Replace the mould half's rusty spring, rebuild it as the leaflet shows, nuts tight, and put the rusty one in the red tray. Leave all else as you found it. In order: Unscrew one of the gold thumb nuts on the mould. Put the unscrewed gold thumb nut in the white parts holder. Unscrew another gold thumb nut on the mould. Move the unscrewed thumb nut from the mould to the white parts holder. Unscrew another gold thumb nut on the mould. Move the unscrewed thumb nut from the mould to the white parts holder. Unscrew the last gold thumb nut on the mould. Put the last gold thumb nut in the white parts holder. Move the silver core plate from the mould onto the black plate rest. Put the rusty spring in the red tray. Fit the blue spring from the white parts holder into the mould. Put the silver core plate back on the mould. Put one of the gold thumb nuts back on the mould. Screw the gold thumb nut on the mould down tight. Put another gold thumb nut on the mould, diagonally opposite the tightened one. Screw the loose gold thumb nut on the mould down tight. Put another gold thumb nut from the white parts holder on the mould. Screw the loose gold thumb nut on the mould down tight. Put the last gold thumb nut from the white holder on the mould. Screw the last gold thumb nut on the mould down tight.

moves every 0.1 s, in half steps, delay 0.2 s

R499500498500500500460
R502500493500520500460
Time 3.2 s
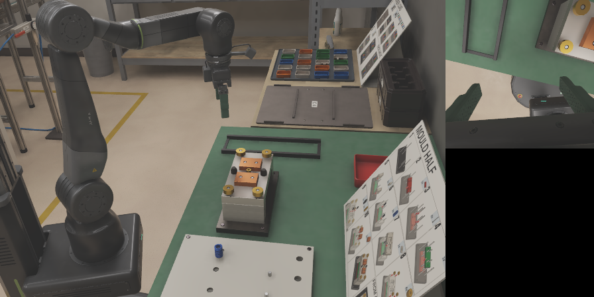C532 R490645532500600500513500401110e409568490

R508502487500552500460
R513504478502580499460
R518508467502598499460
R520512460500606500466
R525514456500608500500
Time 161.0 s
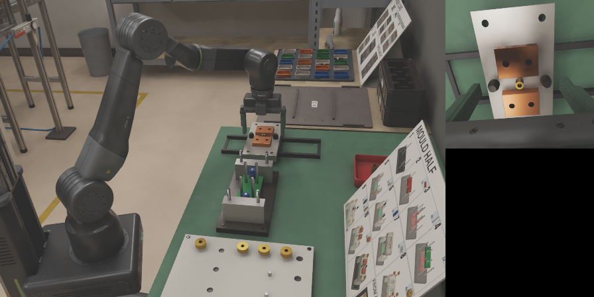C532 R520683555500600500598500479109e444585517

R499530498
R496516498
hold
R499500498
R499498498500500500460
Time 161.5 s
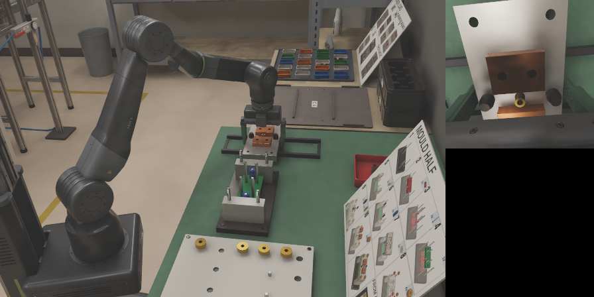C532 R520692555500600500598500479109e447587519

R499498498500500500460
R499498498500500500460
R499498498500500500460
R499498498500500500490
R499498498500500500490
R499498498500500500490
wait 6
R499498496
hold
hold
R498478497
R499458496
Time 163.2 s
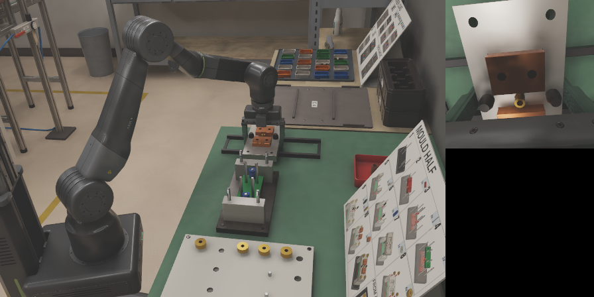C532 R520692555500600500598500479104e447588519

R498428491
R494410482
R491396464
R491402447
R487418432
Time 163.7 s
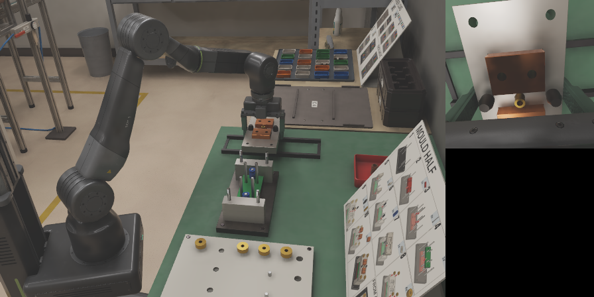C532 R519682553500600499598500479104e443584516

R483438423
R482446416
R483454413
R480460410
R482466409
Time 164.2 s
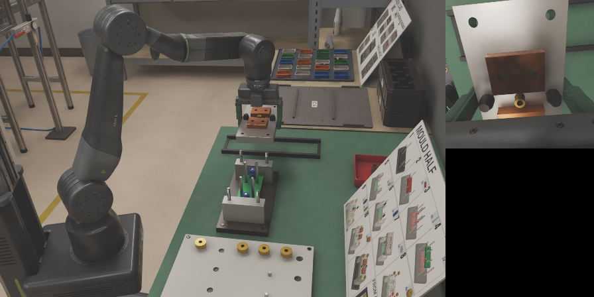C532 R515664533500600500598500480104e431575501

R481472407
R481478407
R481484407
R481488407
R481494412
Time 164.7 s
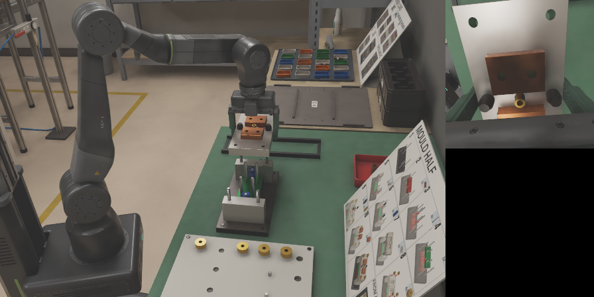C532 R511659511500600500598500480104e424571492

R483500418
R487508435
R489514456
R493514478
R497510492
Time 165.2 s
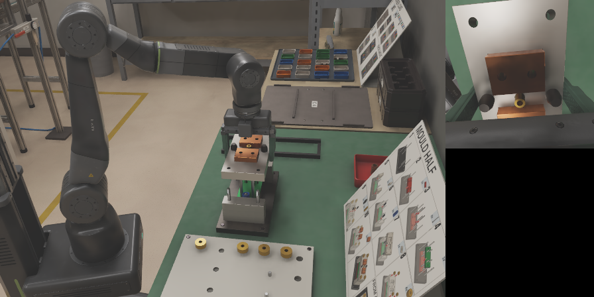C532 R506662489500600500598500480104e419570485

hold
R498490501
hold
hold
hold
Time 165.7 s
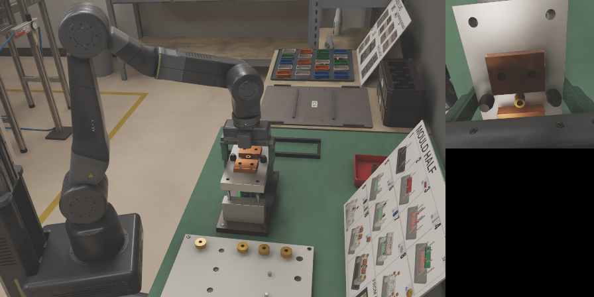C532 R505667486500600500598500479104e421570485

hold
R497488502
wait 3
R497490500
R498496501
R498500501
R498502501
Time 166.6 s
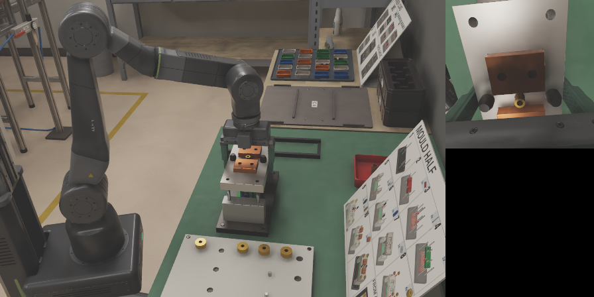C532 R505667486500600500598500479104e421570485

R497496500
hold
hold
R497498500
R497510500
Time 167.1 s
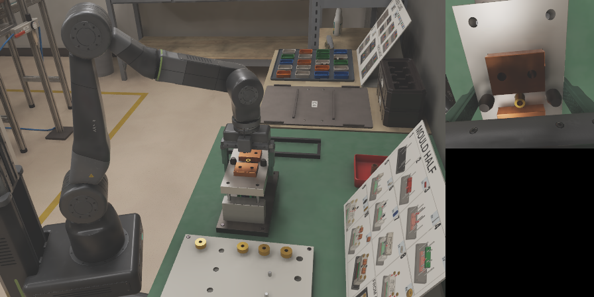C532 R505670486500600500598500479104e422570486

R497518500
R497516500
R499510498
R497502500
R498494501
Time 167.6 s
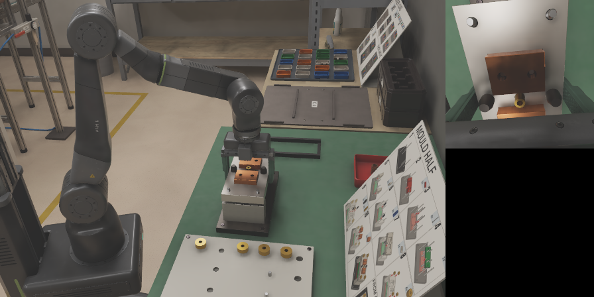C532 R505677486500600500598500479104e425571486

hold
hold
hold
R497504500500498500510
hold
hold
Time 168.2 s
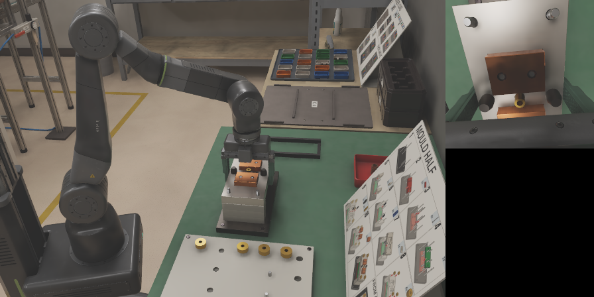C532 R505677486500600500598500480104e426571486

hold
R497490500500500500500
R497472500
R497454500
R497442500
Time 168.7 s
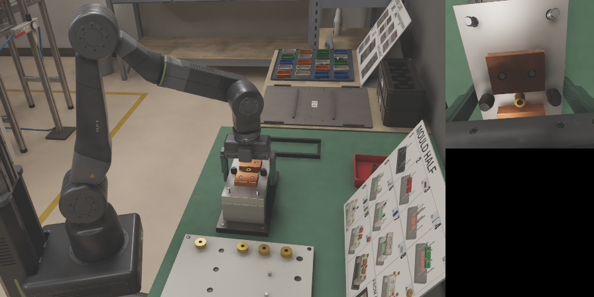C532 R505675486500600500598500480110e424571486

R487444482500512500460
R466460451500536500460
R447480425500556500460
R437500412500570500500
R435514409500578500460
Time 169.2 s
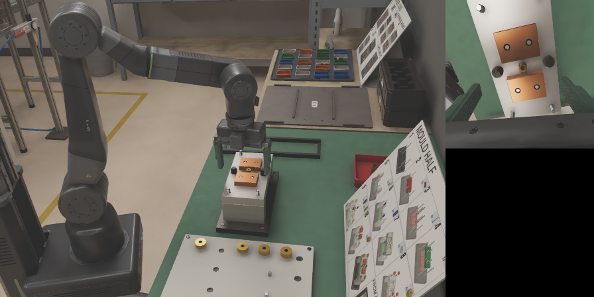C532 R501664479500600500593500463110e417569484

R435522409500580500460
R436530411498580501466
R437540412498580501500
R445546423498580501500
R456550438498580501500
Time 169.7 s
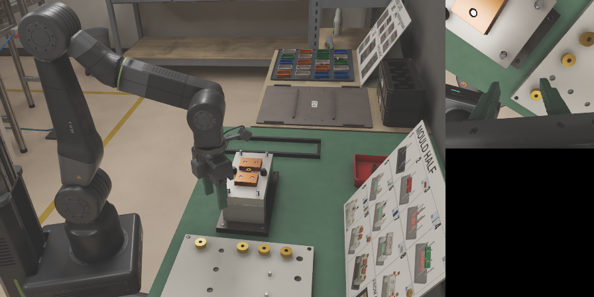C532 R483669455500600500544500410044e405567480

R471548457498574501500
R485542476500564500500
R494528492500544500500
R499512498498520501500
R498502501
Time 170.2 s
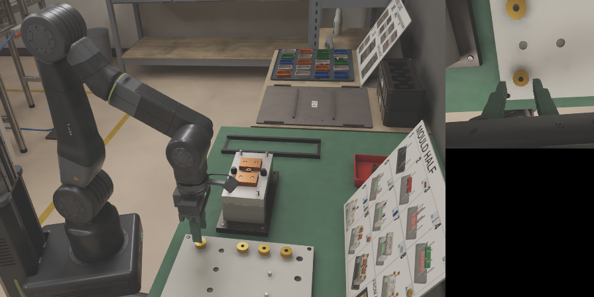C532 R474682442500600501478501402036e408568477

hold
hold
R499520498
R499538498
R500536500
R498524501
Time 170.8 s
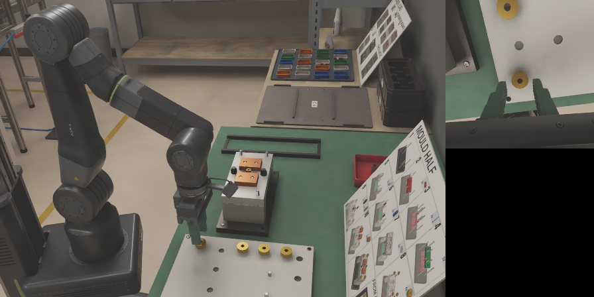C532 R474684442500600500474500403036e410568477

R498512501
hold
hold
R500500500500500500464
hold
hold
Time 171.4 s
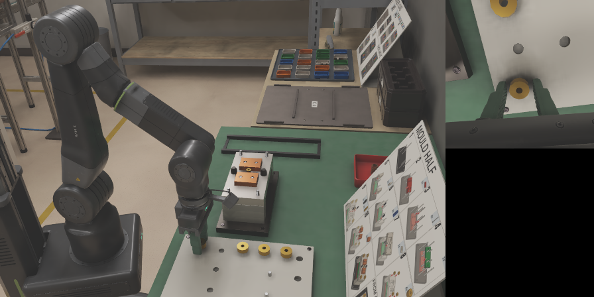C532 R474690442500600500474500403036e415569475

R498498501
hold
hold
hold
R500480500500470500500
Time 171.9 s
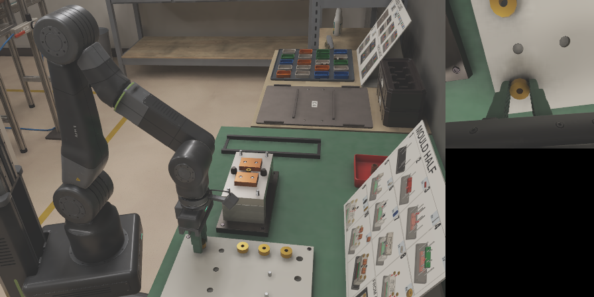C532 R474690442500600500474500403025e415569475

R501458502500438500500
R502444509500418500500
R504438519500406500500
R513432538500400500500
R522432556500398500500
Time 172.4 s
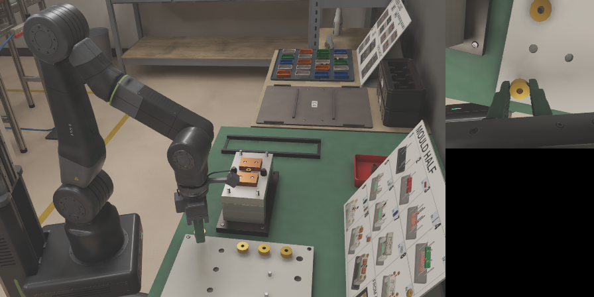C532 R475679444500600500531500405025e407568478

R526440568500398500500
R529450576502398499500
R531458582502400499500
R533464585500400500500
R535470586500398500500
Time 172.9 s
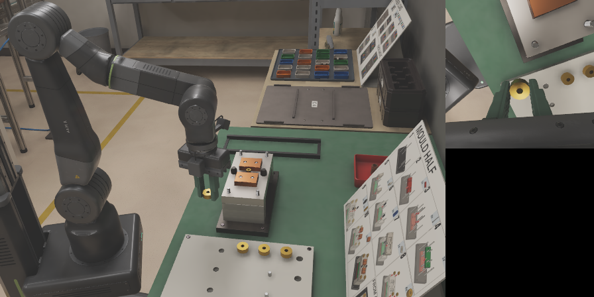C532 R481665460500600500593499462025e400567480

R534476589501398502500
R534482589501400502500
R537486590502400499500
R535492591502400499500
R534498589502398499500
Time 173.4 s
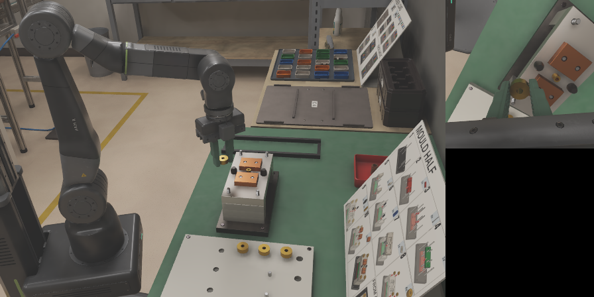C532 R491658484500600499584501554025e403567482

R533508585501398502500
R531518574501402502500
R523530555502412499500
R512534533502428499500
R505528514502458499500
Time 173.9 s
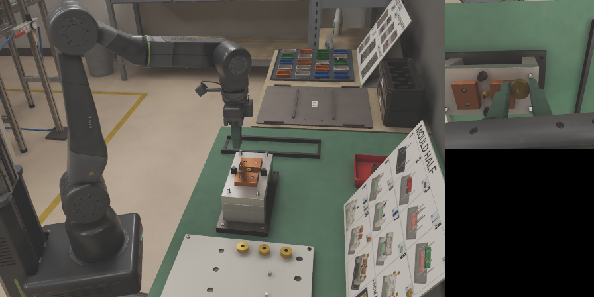C532 R500661507500600499498501600025e415569488

R501520504
R499510498
hold
R499500498
hold
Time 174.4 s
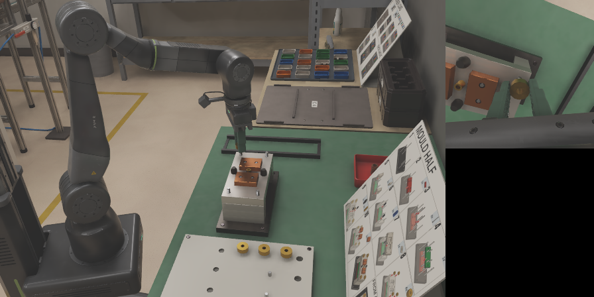C532 R501665509500600500480500598025e418570490

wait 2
R499502498
R500508500
R500516500
R499520498500508500500
R499514498500550500500
R499504498500594500500
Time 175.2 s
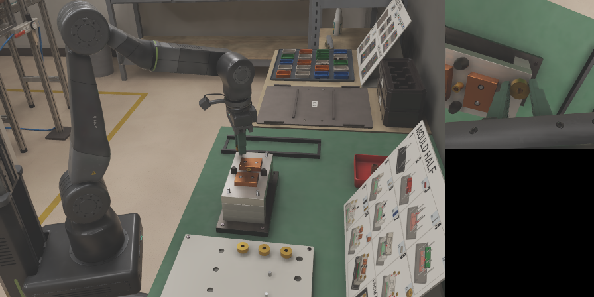C532 R501668509500600500481500598025e419570490

R499500498500614500500
R499500498500618500500
R499500498500618500500
R499500498500618500500
R499500498500618500500
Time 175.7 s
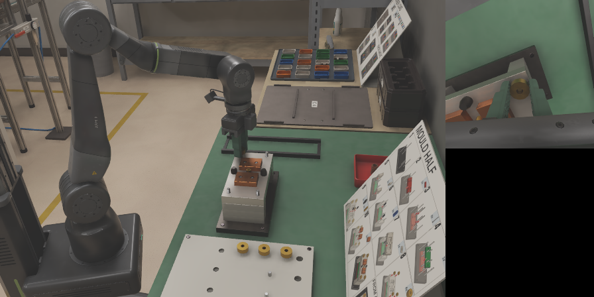C532 R501669509500600500557500582025e419570490

R497500500500618500500
R497500500500618500500
R497502500500618500500
R497502500502620499500
R497502500502620499500
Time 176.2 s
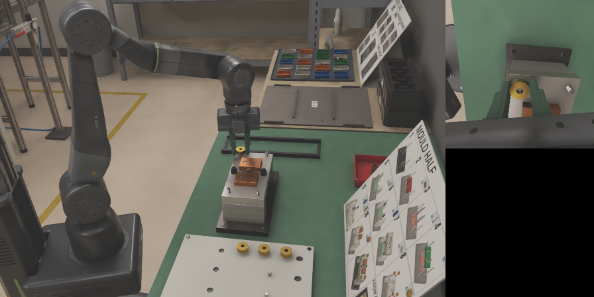C532 R501669509500600499597500474025e420570490

R497502500500618500500
R497502500501618502500
R497500500501618502500
R497500500500618500500
R497500500500618500500
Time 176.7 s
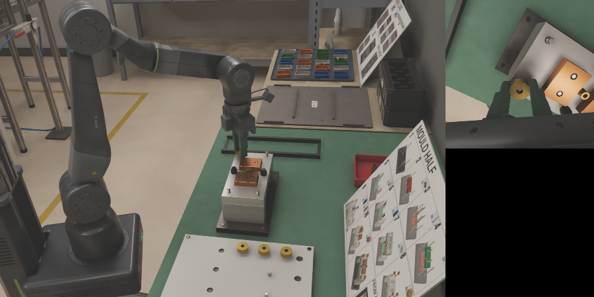C532 R501669509500600500519500402025e419570490

R498500501503618500500
R498500501502618499500
R498500501500620500500
R498500501502620499500
R498500501502618499500
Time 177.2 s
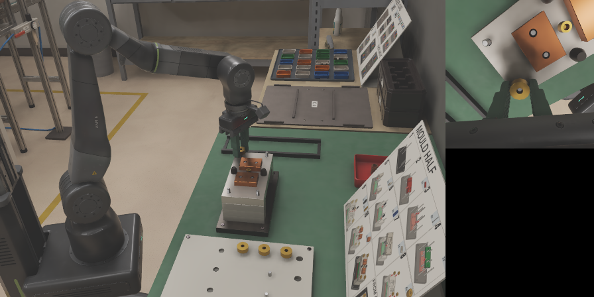C532 R501669509500600499427500431025e420570491

R498500501502618499500
R500498500502618499500
R500498500502618499500
R500498500500610500500
R500498500500570500500
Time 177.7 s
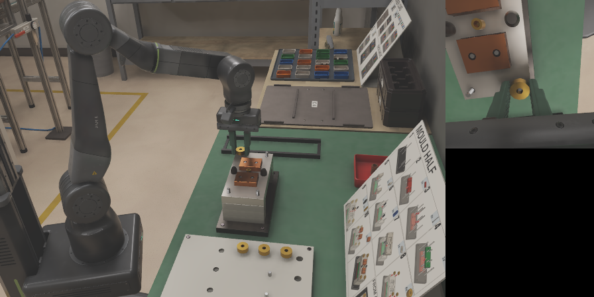C532 R501669509500600500411500546025e420570491

hold
R500498500502504499500
hold
R498498501500500500510
R498498501500500500509
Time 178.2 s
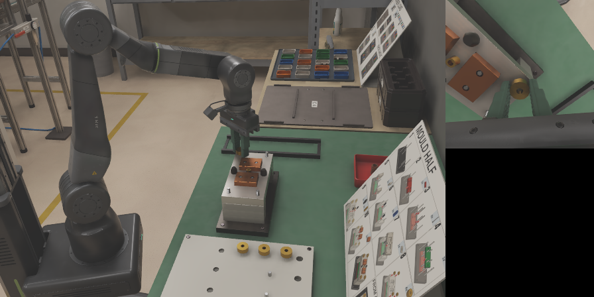C532 R501669509500600500438500578025e420570491

hold
hold
hold
R499498498
R499498498500490500500
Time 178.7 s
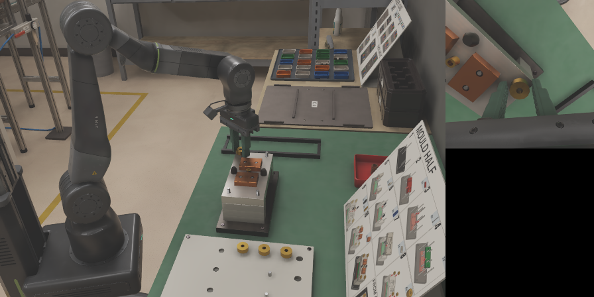C532 R501669509500600500438500578034e420570491

R499498498500450500500
R497498500500406500500
R497498500500386500500
R499498498500384500500
R499500498500382500500
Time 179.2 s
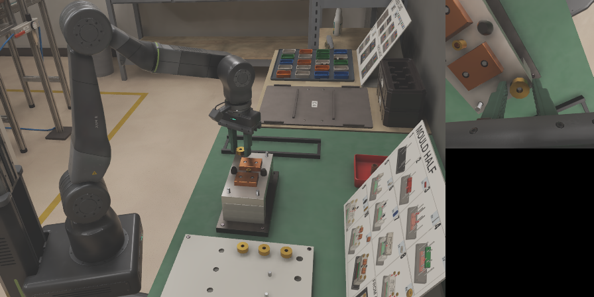C532 R501669509500600500414500551034e420570491

R499500498500382500500
R499500498500382500500
R499498498500382500500
R497498500500382500500
R498498501500382500500
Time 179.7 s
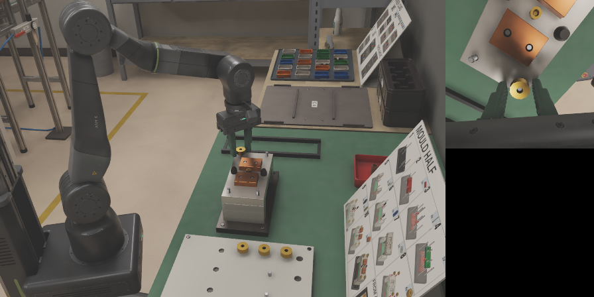C532 R501669509500600500416500445034e419570490

R500500500500382500500
R499500498500382500500
R499500498500384500500
R497498500500384500500
R499498498500382500500
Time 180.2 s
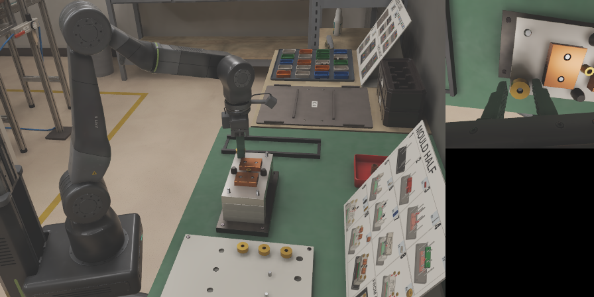C532 R501669509500600500512500401034e419570490

R500498500499382498500
R500500500499382498500
R497500500500382500500
R497500500500382500500
R499498498500382500500
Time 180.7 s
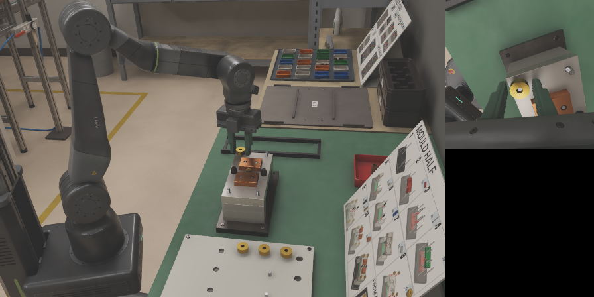C532 R501669509500600500597500478034e419570490

R499498498500382500500
R499500498500382500500
R500500500499382498500
R500500500499390498465
R497498500500432500500
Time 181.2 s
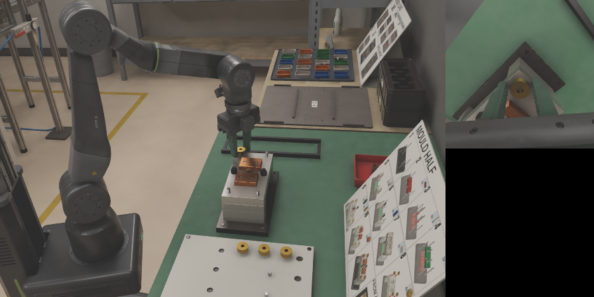C532 R501669509500600500563500578034e420570490

hold
hold
R500500500500500500500
hold
R500500500502508499500
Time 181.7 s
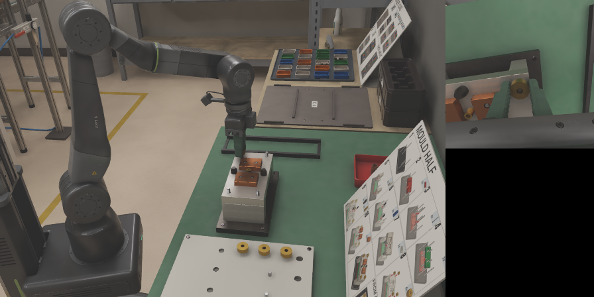C532 R501669509500600500527500596025e419570490

R500500500502550499500
R500500500500594500500
R499500498500612500500
R499500498500616500500
R499500498500618500500
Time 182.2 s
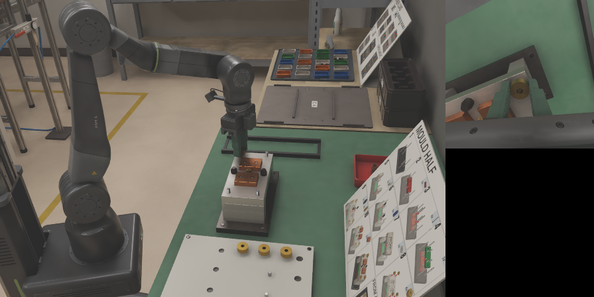C532 R501669509500600500568500574025e419570490

R499500498500618500500
R499500498500618500500
R499500498500618500500
R499500498500618500500
R497500500500618500500
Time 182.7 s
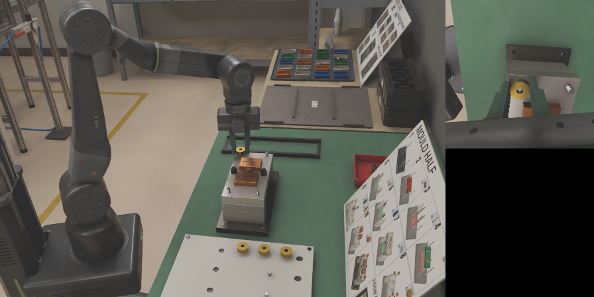C532 R501669509500600500599500483025e420570490

R497500500500618500500
R497500500502618499500
R497500500502618499500
R497500500500618500500
R497500500500618500500
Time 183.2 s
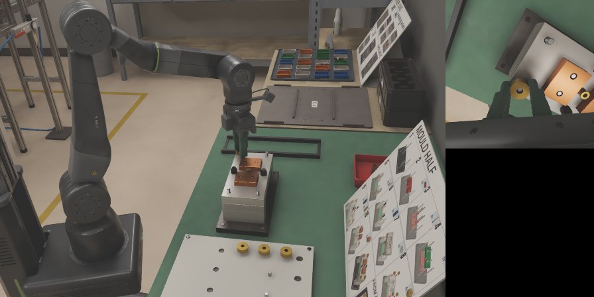C532 R501669509500600500528500404025e420570490

R497500500500618500500
R497500500500618500500
R497500500502618499500
R497500500502618499500
R498500501500618500500
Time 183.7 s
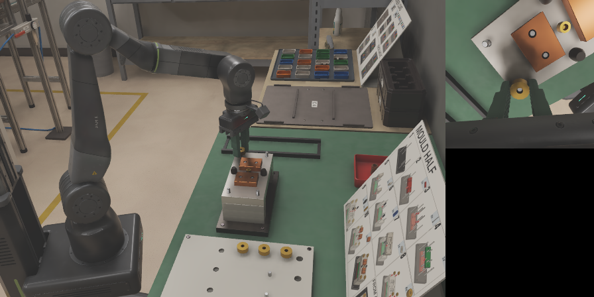C532 R501669509500600500419500441025e419570490

R498500501500618500500
R498500501502618499500
R498500501502618499500
R498500501502610499510
R498500501500568500509
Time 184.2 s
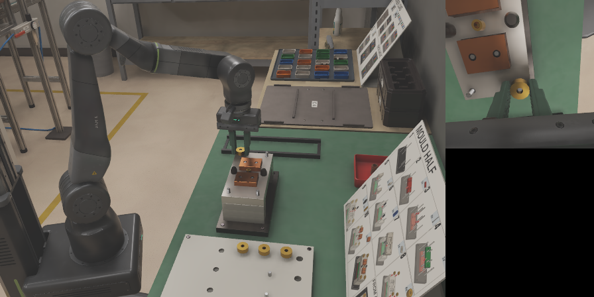C532 R501669509500600500411500546025e420570490

R498500501500524500500
hold
hold
hold
R499498498
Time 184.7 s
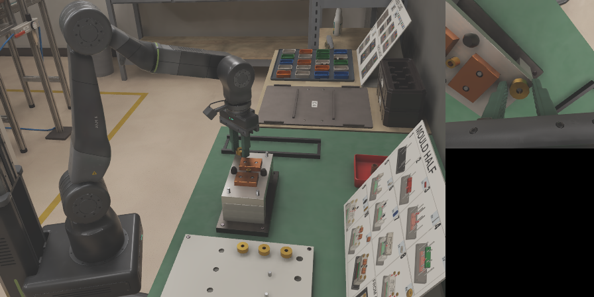C532 R501669509500600500438500578034e420570491

hold
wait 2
R499500498500450500500
R499500498500402500500
R500498500500384500500
R500498500500382500500
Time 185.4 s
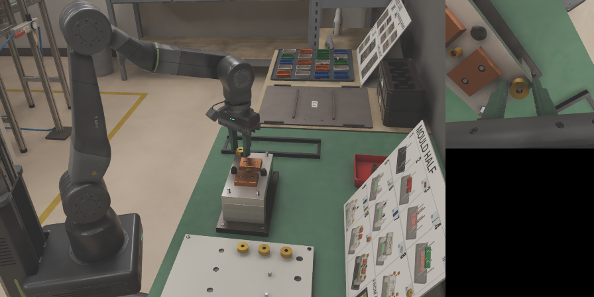C532 R501669509500600500420500560034e420570490

R499500498500382500500
R499500498500382500500
R497498500500382500500
R498498501500382500500
R500500500500382500500
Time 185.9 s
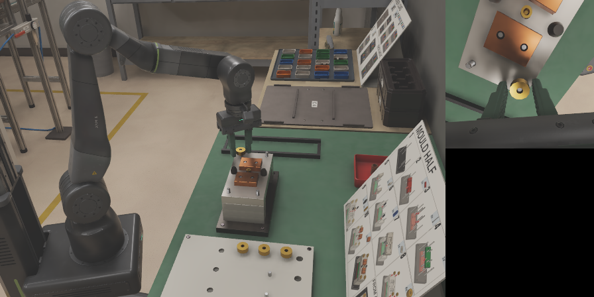C532 R501669509500600500411500455034e420570490

R499500498500382500500
R499498498500382500500
R499498498500382500500
R499500498500384500500
R497500500500384500500
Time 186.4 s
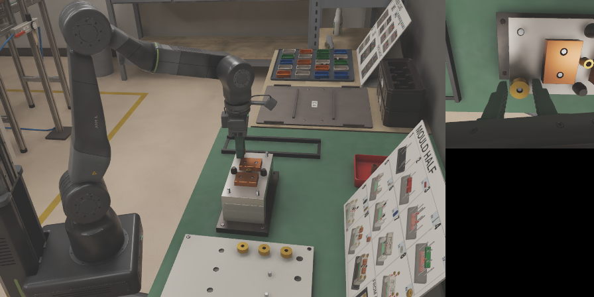C532 R501669509500600500512500401034e419570490

R498500501500382500500
R500498500500382500500
R499498498499382498500
R499500498499382498500
R497500500500382500500
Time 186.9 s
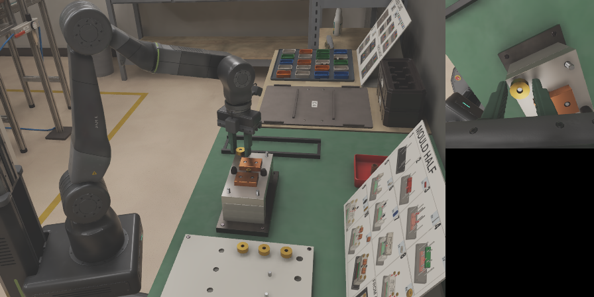C532 R501669509500600500590500456034e420570490

R500498500500382500500
R500498500500382500500
R497500500500382500500
R497500500500382500500
R499498498500390500466
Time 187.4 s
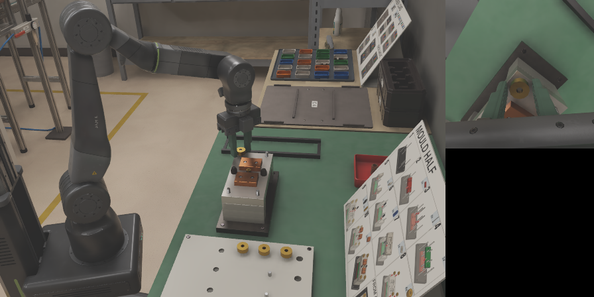C532 R501669509500600500571500570034e420570491

R499498498500432500500
hold
R500500500502496499500
hold
hold
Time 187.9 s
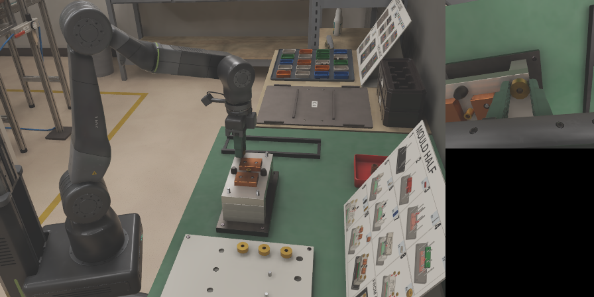C532 R501669509500600500526500597025e420570490

R499500498500510500500
R499500498500550500500
R499500498500594500500
R499500498500614500500
R499500498500618500500
